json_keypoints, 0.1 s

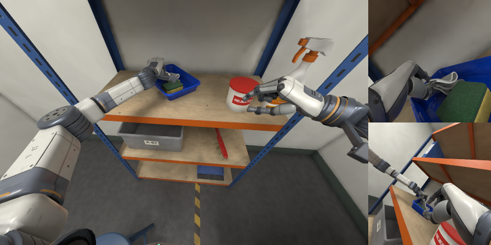R 402 -153 1048, 38 68 -63, 30 56 78, 10, tips 15 29 124, 15 64 125, 6 43 74, -10 40 66, -21 39 59. L 732 166 966, 68 -3 -73, -73 1 -68, 2, tips 15 -32 126, 19 -51 126, 7 -45 63, -10 -43 56, -22 -42 51. Camera 119 7 1266, 67 6 -74, 8 -100 0
{"right": {"points": [357.1, -234.6, 1123.5, 397.8, -161.2, 1036.4, 406.7, -144.6, 1059.6], "thumb": [14.7, 28.9, 124.2], "index": [15.1, 64.4, 125.2], "middle": [6.5, 43.2, 74.1], "ring": [-9.6, 39.9, 66.3], "little": [-20.9, 39.4, 59.0]}, "left": {"points": [650.2, 169.2, 1053.7, 723.7, 166.3, 958.3, 739.5, 166.1, 972.9], "thumb": [14.7, -31.6, 125.7], "index": [19.2, -51.3, 125.8], "middle": [6.6, -45.1, 62.6], "ring": [-10.0, -43.0, 55.8], "little": [-21.9, -41.8, 50.8]}}

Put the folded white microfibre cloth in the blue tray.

{"right": {"points": [357.1, -234.6, 1123.5, 397.8, -161.2, 1036.4, 406.6, -144.7, 1059.6], "thumb": [15.0, 28.5, 124.3], "index": [14.9, 64.0, 125.1], "middle": [6.3, 43.6, 73.9], "ring": [-9.6, 40.0, 65.6], "little": [-21.4, 39.5, 58.7]}, "left": {"points": [653.3, 166.3, 1051.8, 722.3, 166.3, 953.1, 737.7, 166.6, 965.9], "thumb": [16.5, -53.4, 118.6], "index": [19.5, -34.7, 118.2], "middle": [6.6, -45.1, 62.5], "ring": [-10.1, -43.2, 55.6], "little": [-21.3, -41.0, 51.4]}}
